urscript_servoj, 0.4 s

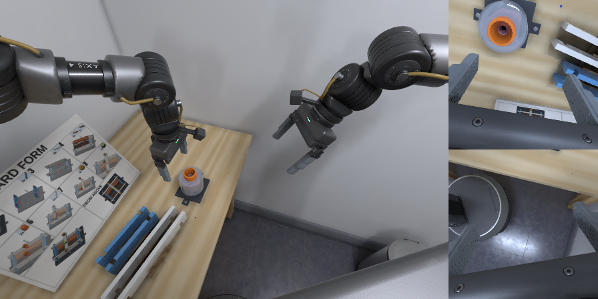R joints 108 63 -107 126 -56 16 74, 435 -263 280, 6 50 -87, 99 -11 0, 110. L joints 103 0 -114 85 -67 14 52, 534 26 197, 0 0 -100, -84 55 0, 99. Torso joints 805. Base. Head -14 49. Camera 126 -20 698, 64 -16 -75, -25 -97 0
servoj([1.8901, 1.1003, -1.8609, 2.1960, -0.9775, 0.2861, 1.2904]) # right
rq_move(0) # right
servoj([1.7895, -0.0008, -1.9917, 1.4777, -1.1732, 0.2515, 0.9051]) # left
rq_move(26) # left
set_torso([0.805])
set_base([0.000, 0.000, 0.0000])
set_head([-0.2509, 0.8515])

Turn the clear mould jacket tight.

halt
